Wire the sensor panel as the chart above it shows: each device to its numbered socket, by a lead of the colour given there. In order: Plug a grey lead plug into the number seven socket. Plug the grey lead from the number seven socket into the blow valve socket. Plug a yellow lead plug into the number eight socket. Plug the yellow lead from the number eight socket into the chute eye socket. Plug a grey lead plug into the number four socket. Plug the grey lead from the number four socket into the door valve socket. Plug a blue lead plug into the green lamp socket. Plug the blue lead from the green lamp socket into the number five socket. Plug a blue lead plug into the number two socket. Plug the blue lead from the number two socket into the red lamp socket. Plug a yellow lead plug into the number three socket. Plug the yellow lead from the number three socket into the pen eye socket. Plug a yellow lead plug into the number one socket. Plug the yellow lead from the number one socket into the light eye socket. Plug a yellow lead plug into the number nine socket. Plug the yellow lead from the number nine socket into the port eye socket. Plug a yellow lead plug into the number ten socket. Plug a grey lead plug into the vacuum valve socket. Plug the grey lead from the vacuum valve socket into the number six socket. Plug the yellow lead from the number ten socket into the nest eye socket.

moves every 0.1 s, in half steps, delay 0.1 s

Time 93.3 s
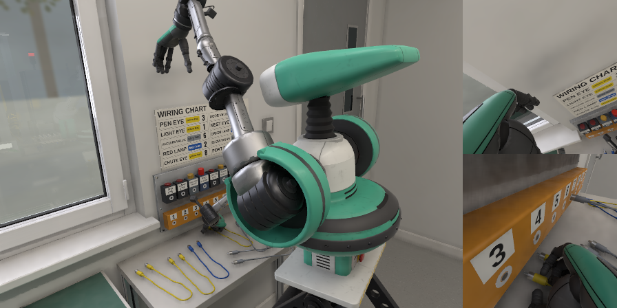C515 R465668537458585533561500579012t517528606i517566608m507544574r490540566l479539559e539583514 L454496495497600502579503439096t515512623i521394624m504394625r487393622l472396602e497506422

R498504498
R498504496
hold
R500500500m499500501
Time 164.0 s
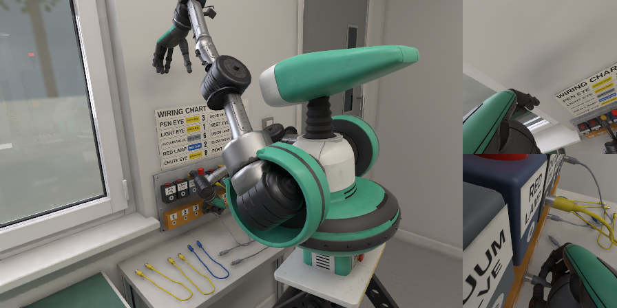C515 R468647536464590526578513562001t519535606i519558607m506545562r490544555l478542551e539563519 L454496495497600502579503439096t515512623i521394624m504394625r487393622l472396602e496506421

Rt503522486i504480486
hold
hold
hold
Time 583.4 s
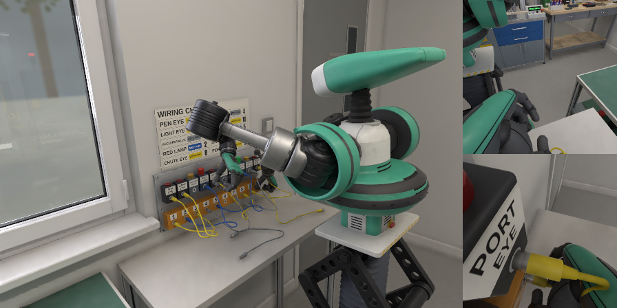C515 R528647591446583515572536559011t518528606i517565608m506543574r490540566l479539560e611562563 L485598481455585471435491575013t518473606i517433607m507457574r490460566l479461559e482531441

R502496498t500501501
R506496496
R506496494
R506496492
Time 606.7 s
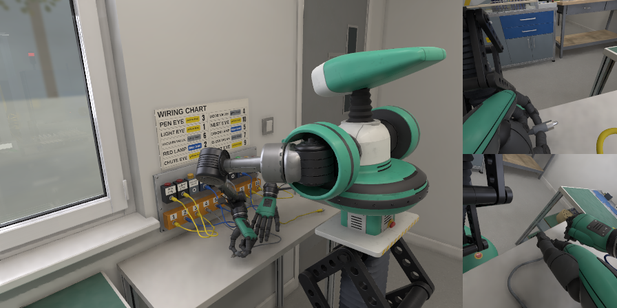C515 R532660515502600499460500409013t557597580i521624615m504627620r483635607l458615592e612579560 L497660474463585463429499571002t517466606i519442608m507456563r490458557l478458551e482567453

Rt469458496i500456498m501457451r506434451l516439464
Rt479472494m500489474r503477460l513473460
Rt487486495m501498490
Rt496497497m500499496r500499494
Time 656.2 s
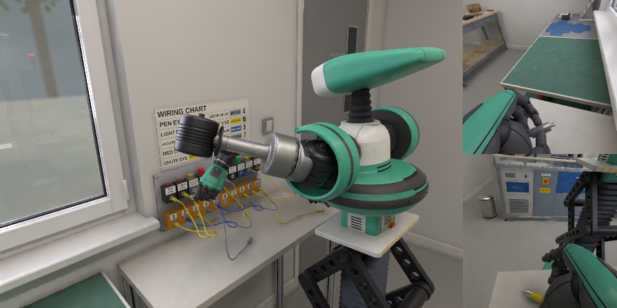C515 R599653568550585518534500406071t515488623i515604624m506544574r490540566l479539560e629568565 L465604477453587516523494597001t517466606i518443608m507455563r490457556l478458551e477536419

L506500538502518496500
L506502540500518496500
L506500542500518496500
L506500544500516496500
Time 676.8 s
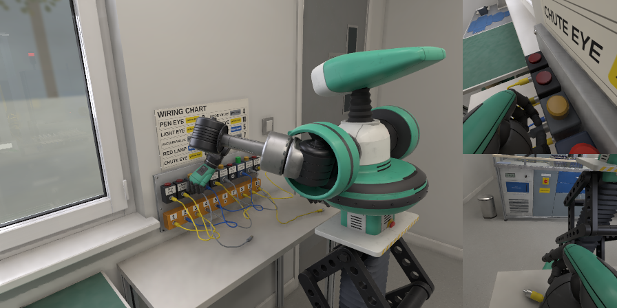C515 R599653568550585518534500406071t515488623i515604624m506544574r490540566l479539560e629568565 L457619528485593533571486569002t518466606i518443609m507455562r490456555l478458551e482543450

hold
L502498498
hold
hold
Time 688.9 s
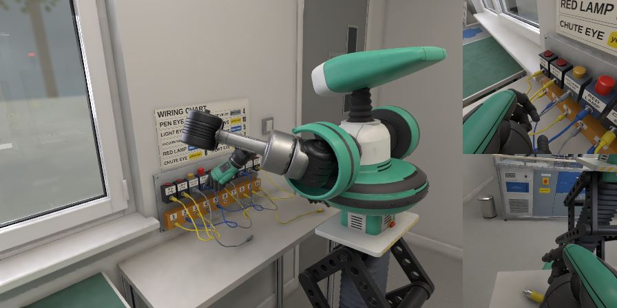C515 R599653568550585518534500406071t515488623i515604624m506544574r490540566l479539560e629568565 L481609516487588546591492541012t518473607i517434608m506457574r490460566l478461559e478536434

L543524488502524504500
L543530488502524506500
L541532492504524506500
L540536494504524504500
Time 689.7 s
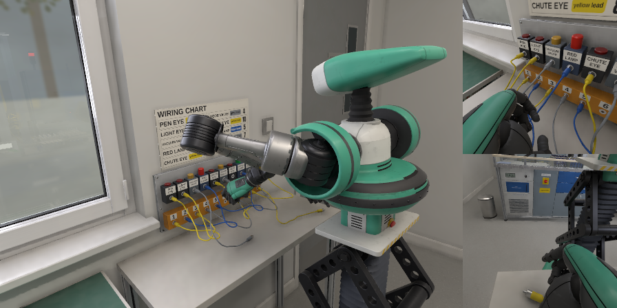C515 R599653568550585518534500406071t515488623i515604624m506544574r490540566l479539560e628568565 L498622514497586552600498509012t518473607i517434608m506457574r490460566l478461559e478540436

L514518499502510502500
L510512499500508502500
L506506498
hold
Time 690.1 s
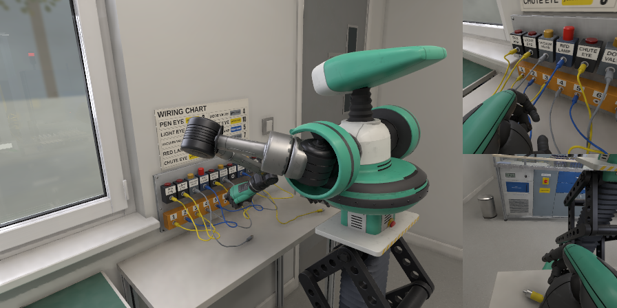C515 R599653568550585518534500406071t515488623i515604624m506544574r490540566l479539560e628568565 L501626514499585552600500502012t518473607i517434608m506457574r490460566l478461559e478542438

hold
hold
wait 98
Le491530485
Le486558471
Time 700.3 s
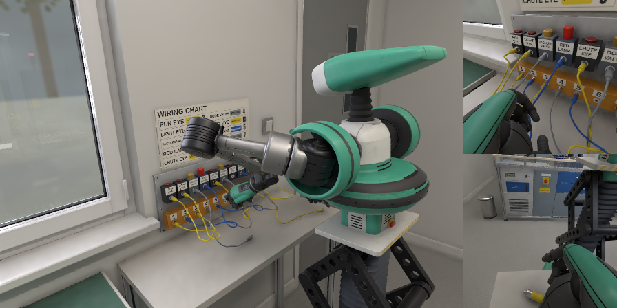C515 R599653568550585518534500406071t515488623i515604624m506544574r490540566l479539560e628568565 L501625514499585552600500502012t518473607i517434608m506457574r490460566l478461559e478542438

L500500500e486568467
Le490564467
Le494562470
Le498560472
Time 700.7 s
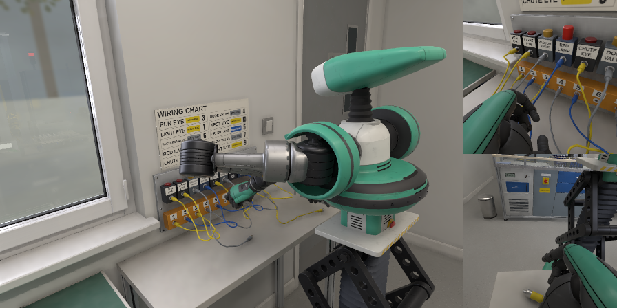C515 R599653568550585518534500406071t515488623i515604624m506544574r490540566l479539560e629568565 L501626514499586552600500503012t518473607i517434608m506457574r490460566l478461559e475555431

Le501558474
Le503556474
Le505554476
Le509554478
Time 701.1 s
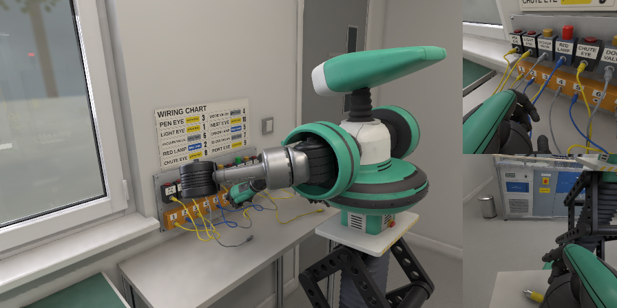C515 R599653568550585518534500406071t515488623i515604624m506544574r490540566l479539560e629568565 L501625514499586552600500503012t518473607i517434608m506457574r490460566l478461559e475567426

Le511554479
L500502500
L502506498500502498500
L504508500498504494500
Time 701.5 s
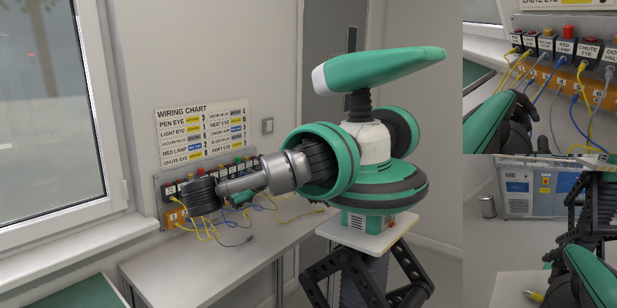C515 R599653568550585518534500406071t515488623i515604624m506544574r490540566l479539560e629568565 L501626514499586552600500502012t518473607i517434608m506457574r490460566l478461559e477577422

L506510498495504490500
L508514498493506488500
L508518498491508487500
L508520498489508483500
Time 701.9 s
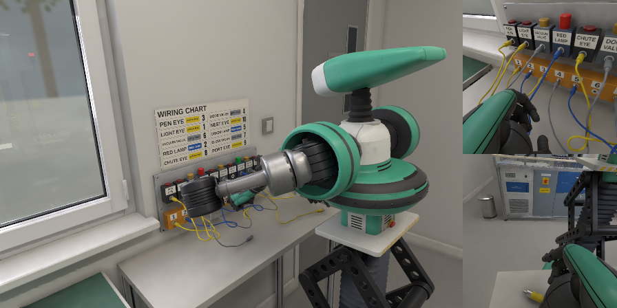C515 R599653568550585518534500406071t515488623i515604624m506544574r490540566l479539560e629568565 L503629513508587548600492499012t518473607i517434608m506457574r490460566l478461559e477576421

L508522498487510481500
L508524498487512479500
L508524500487512479500
L508524498491516483500
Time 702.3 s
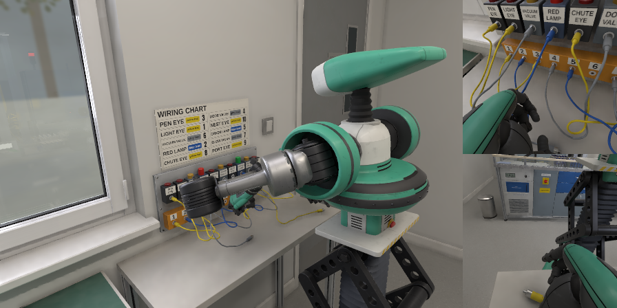C515 R599653568550585518534500406071t515488623i515604624m506544574r490540566l479539560e629568565 L505634513523589538597478492012t518473607i517434608m506457574r490460566l478461559e477576419

L508524498496522492500
L506522496500526498500
L506520496504526500500
L506520496504526498500
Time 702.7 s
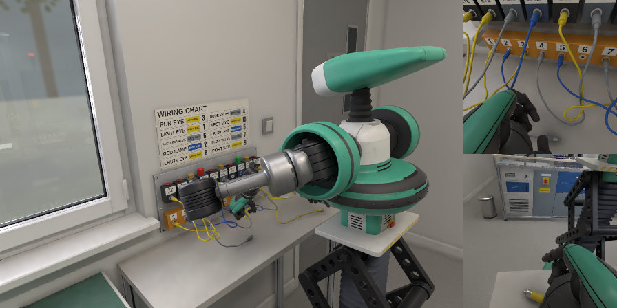C515 R599653568550585518534500406071t515488623i515604624m506544574r490540566l479539560e629568565 L507639512534589531593472477012t518473607i517434608m506457574r490460566l478461559e477576416

L506520496504528498500
L506518498504528498500
L504518498504526498500
L504520500502526498500
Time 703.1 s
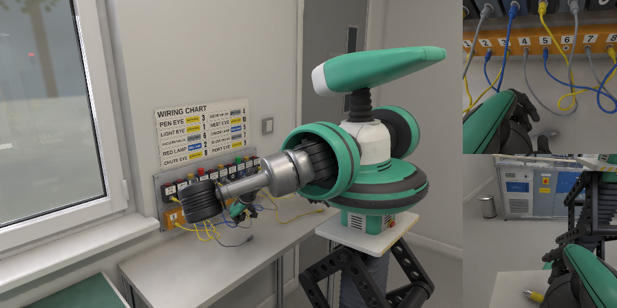C515 R599653568550585518534500406071t515488623i515604624m506544574r490540566l479539560e629568565 L509644512541587526586472458012t518473607i517434608m506457574r490460566l478461559e477576412

L504522500502528500500
L504522500506526500500
L504524500510522501500
L502526502516520503500
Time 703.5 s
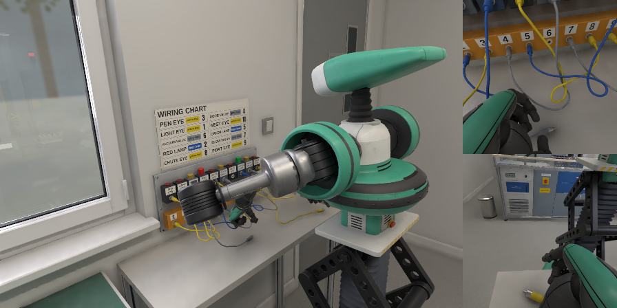C515 R599653568550585518534500406071t515488623i515604624m506544574r490540566l479539560e629568565 L510648512546587520576474441012t518473607i517434608m506457574r490460566l478461559e477576410

L500528504520518505500
L500530504520514505500
L498530504520510507500
L504526504518506507500e519540479
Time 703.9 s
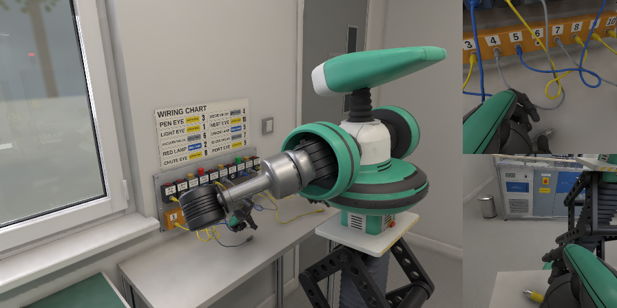C515 R599653568550585518534500406071t515488623i515604624m506544574r490540566l479539560e629568565 L510655513545585526569485429012t518473607i517434608m506457574r490460566l478461559e478578408

L506522504514500507500e534566468
L504520502512496507500e550582459
L506514504510496507500e564592458
L496514500506494506500e581592454
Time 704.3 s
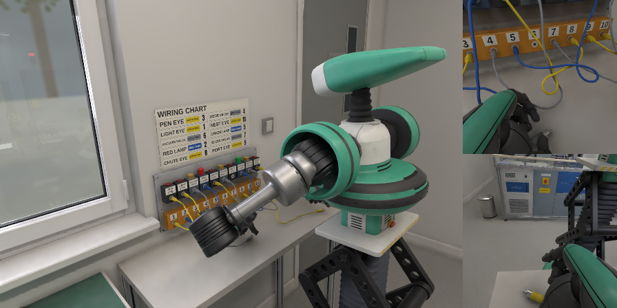C515 R599653568550585518534500406071t515488623i515604624m506544574r490540566l479539560e629568565 L511659514541585534569495428012t518473607i517434608m506457574r490460566l478461559e485591402

L492514496504492506500e582580461
L492512494504494504500e572560472
L496508496502496502500e545536485
hold
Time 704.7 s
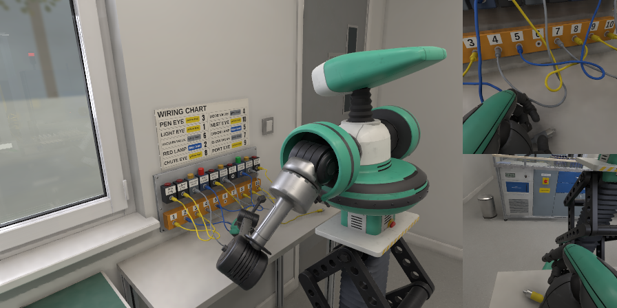C515 R599653568550585518534500406071t515488623i515604624m506544574r490540566l479539560e629568565 L510662514537585538571500430012t518473607i517434608m506457574r490460566l478461559e501607394

hold
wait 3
L502498500
hold
hold
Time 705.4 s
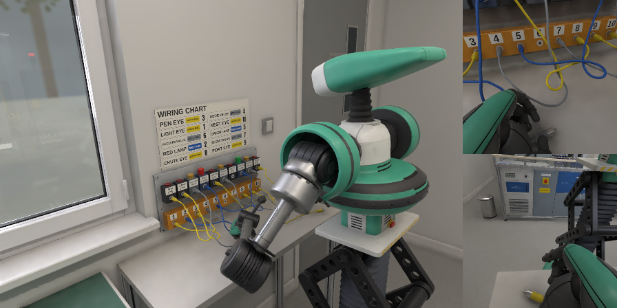C515 R599653568550585518534500406071t515488623i515604624m506544574r490540566l479539560e629568565 L510662514537585538572500431012t518473607i517434608m506457574r490460566l478461559e503608393

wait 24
L502502500
L502504500e510506499
L500504498e514510497
L500506498e512510497
L502510496e514510497
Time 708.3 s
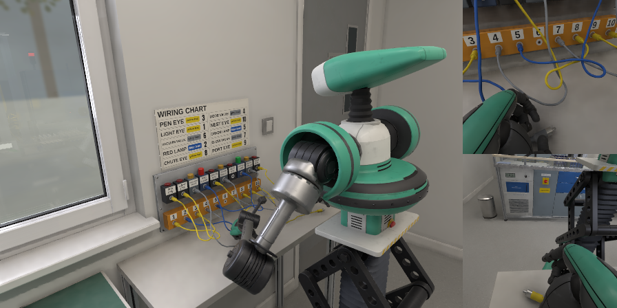C515 R599653568550585518534500406071t515488623i515604624m506544574r490540566l479539560e629568565 L510662514537585538572500431012t518473607i517434608m506457574r490460566l478461559e505610393

L500508498e516510497
L500508498e516510499
L500512498e514510499
L498510500e512508501
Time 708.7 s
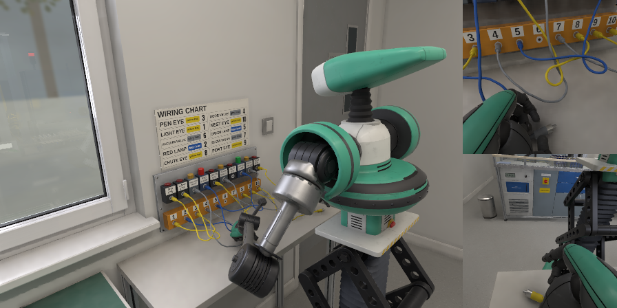C515 R599653568550585518534500406071t515488623i515604624m506544574r490540566l479539560e629568565 L510665513537585538572500431012t518473607i517434608m506457574r490460566l478461559e508612392

L498510500
L500510500
L500510500
L502510500e512510501
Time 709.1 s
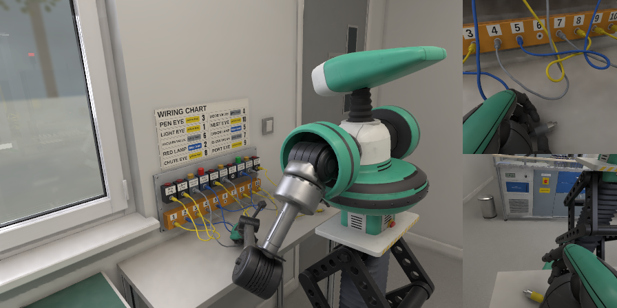C515 R599653568550585518534500406071t515488623i515604624m506544574r490540566l479539560e629568565 L510667513537585538572500431012t518473607i517434608m506457574r490460566l478461559e509613392

L502510500e516512501
L500508500
L498504500
L500504500i500499500
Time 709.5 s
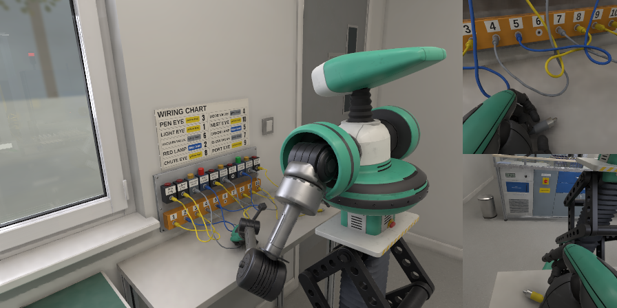C515 R599653568550585518534500406071t515488623i515604624m506544574r490540566l479539560e629568565 L510669513537585538572500431012t518473607i517434608m506457574r490460566l478461559e512615393

L500500500
Lt499500500i500499500
Li500499500
hold
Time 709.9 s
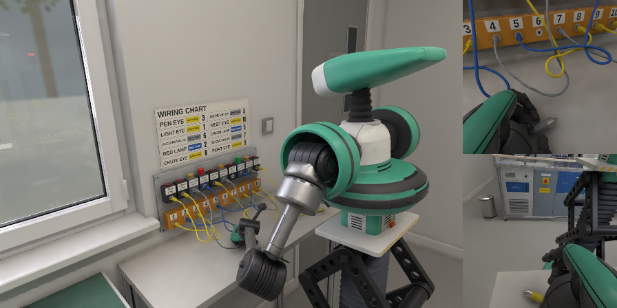C515 R599653568550585518534500406071t515488623i515604624m506544574r490540566l479539560e629568565 L510669513537585538572500431012t518473606i517434608m506457574r490460566l478461559e512615393

hold
hold
hold
hold
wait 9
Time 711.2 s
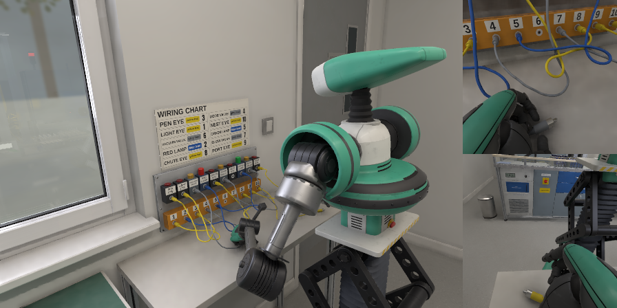C515 R599653568550585518534500406071t515488623i515604624m506544574r490540566l479539560e629568565 L510669513537585538572500431012t517473606i518433608m506457574r490460566l478461559e512615393

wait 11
Lt499501500
Lt500495500i500505500
hold
Lt500496500i500505500
Lt500498500i501505500
Li501505500
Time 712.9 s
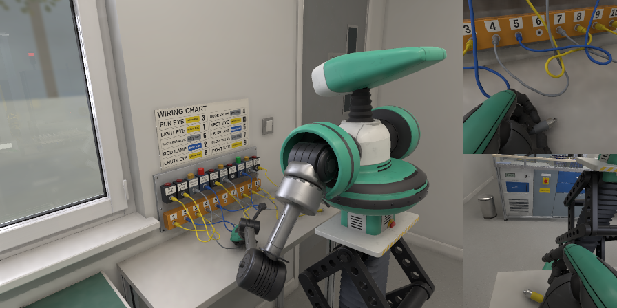C515 R599653568550585518534500406071t515488623i515604624m506544574r490540566l479539560e629568565 L510669513537585538572500431006t518468606i518437608m506457574r490460566l478461559e512615393

Lt500499500i501505500
Lt500497500i500505500
Lt500499499i500503498
Lt501496498i501505497m500499498r500500498l500500499
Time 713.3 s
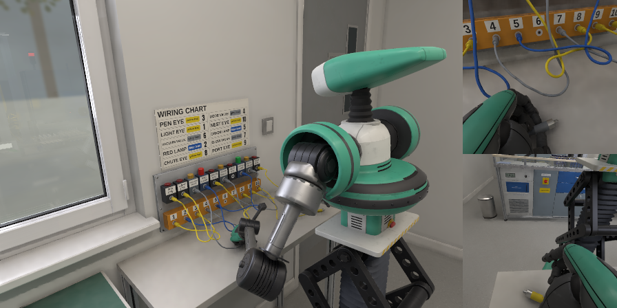C515 R599653568550585518534500406071t515488623i515604624m506544574r490540566l479539560e629568565 L510669513537585538572500431003t518468607i519441609m506457574r490460566l478461559e512615393

Lt501493496i502508495m501500497r500500497l501500497
Lm501500497
Lt500495498i500505498m500500497r500500497
Lt500498499i500503499m500500497r500500497l500500498
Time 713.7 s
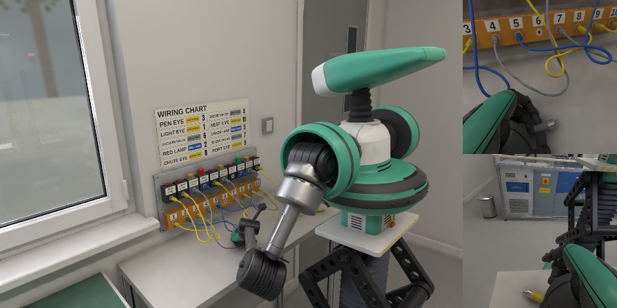C515 R599653568550585518534500406071t515488623i515604624m506544574r490540566l479539560e629568565 L510669513537585538572500431002t518466606i519443608m507457571r490460564l479460557e512615393

Lm500500497l500500498
Lt500497499m500500497r500500497l500500498
Li500504498r500499498l500499498
hold
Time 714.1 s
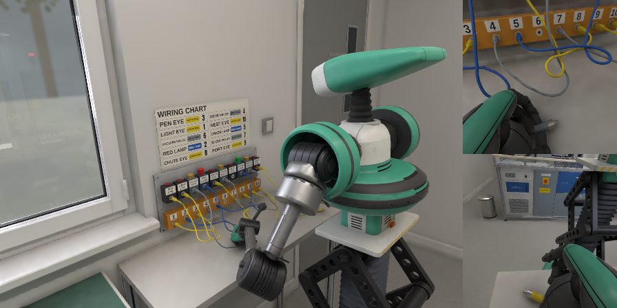C515 R599653568550585518534500406071t515488623i515604624m506544574r490540566l479539560e629568565 L510669513537585538572500431002t518466606i519442608m507457568r490460561l479460555e512615393

hold
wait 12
L500498500
L500496500t500496498i501505498m500499499r500499499
L500490500m500499498
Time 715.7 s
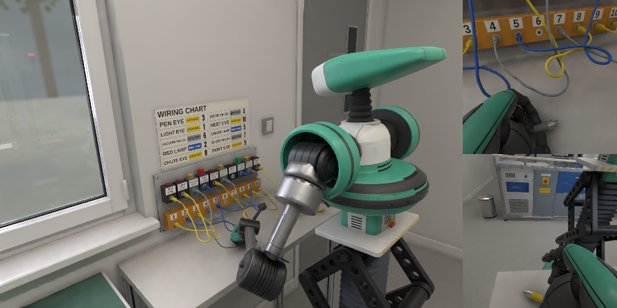C515 R599653568550585518534500406071t515488623i515604624m506544574r490540566l479539560e629568565 L510669513537585538572500431002t517467606i518442608m506457566r490459559l479459553e512615393

L500484500r500499498l500499499
L500482498i501506497r500499498
L500476498496500498500m500500499
L500472498492500494500
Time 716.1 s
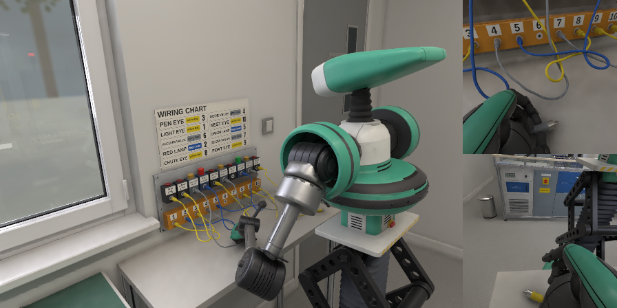C515 R599653568550585518534500406071t515488623i515604624m506544574r490540566l479539560e629568565 L510666513537585538572500431002t517466606i518442608m506456565r490458558l478459552e511614392

L500468500490502491500
L502466500486502491500t501495498l500500499
L500460500482498491500
L500458500478496491500m500499499
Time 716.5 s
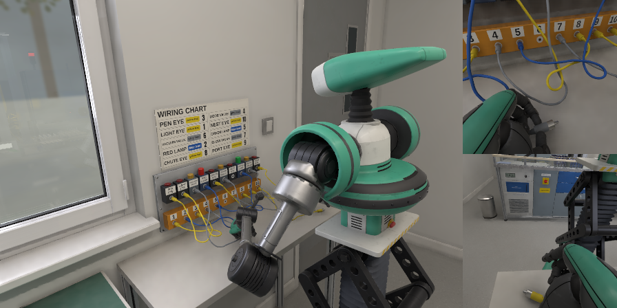C515 R599653568550585518534500406071t515488623i515604624m506544574r490540566l479539560e629568565 L510660513541585532572491431002t517466606i518443608m506456564r490458557l478458552e506611394

L500458502476494491500i501506497
L500460502476494493500t501493497i502507497r499499499
L500462500484488495500t501492496i502508496
L500466500492482498500t501491496i502509495
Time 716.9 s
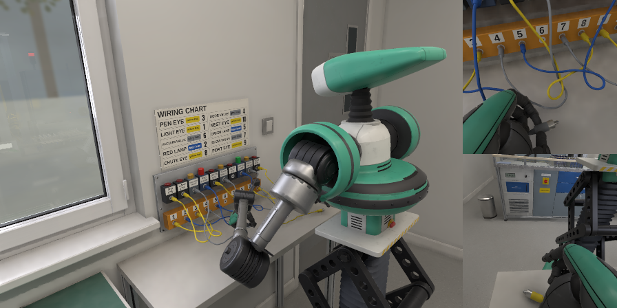C515 R599653568550585518534500406071t515488623i515604624m506544574r490540566l479539560e629568565 L510651512545587519573476437003t517467606i519443608m506455563r490457557l478458551e502611401

L500468502496478500500t501492497i501508496
L502468502496476502500t501495498i500505497e511514519
L502470502496474502500
L502472502496476500500i500506497
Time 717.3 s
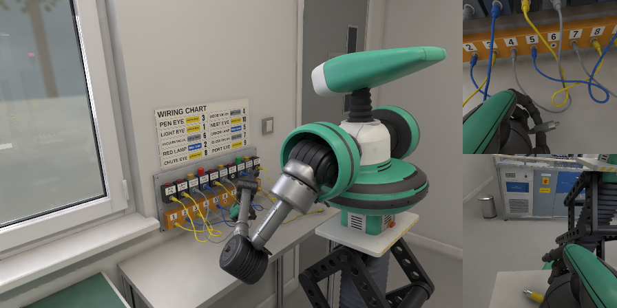C515 R599653568550585518534500406071t515488623i515604624m506544574r490540566l479539560e629568565 L510644512543588523582473450002t517466606i520443608m506455563r489457556l478458551e502613404

L502472502498476500500
L500474502498476502500e495502524
L500474502498476502500i501506497e485494525
L500474502496476502500e478488529
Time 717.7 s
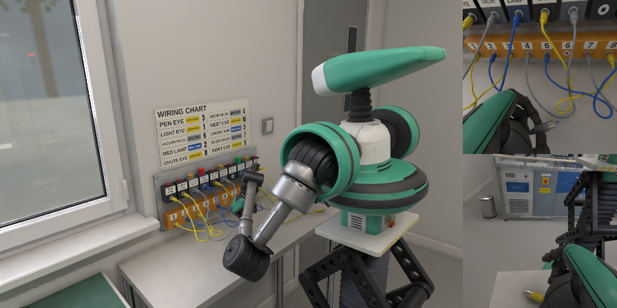C515 R599653568550585518534500406071t515488623i515604624m506544574r490540566l479539560e629568565 L510638513538588529590472467002t517466607i518443608m506455563r489457556l478458551e503614409

L502476504496476500500e478486531
L502476506498476500500e480486533
L502476506498476502500e482486533
L502474506500476504500e482486535
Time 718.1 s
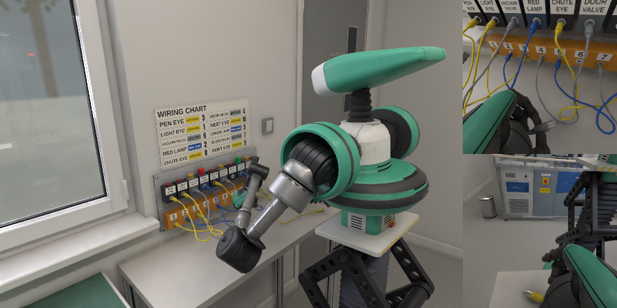C515 R599653568550585518534500406071t515488623i515604624m506544574r490540566l479539560e629568565 L510633514531589533595472485002t517466607i518443608m506455563r489457556l478458551e499612415

L502474508502476504500e482486535
L501474512504476504500e484486539
L503470518504476504500e487484545
L503470522504476504500e489482551
